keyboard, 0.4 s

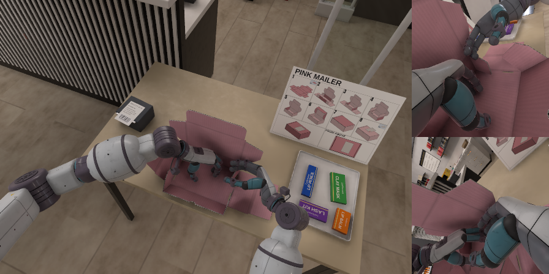R 120 879 443, -94 16 30, 34 34 88, 59, tips 21 17 153, 30 99 155, 6 93 154. L 25 968 475, 8 99 -14, -95 3 -32, 57, tips 22 -19 153, 30 -96 154, 5 -97 154. Base. Camera 993, 2 83 56, 100 -3 0

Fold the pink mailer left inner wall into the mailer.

R> f3 z7 middle -1 6 1 L> r34 z5 thumb 0 -1 0 middle 1 0 1
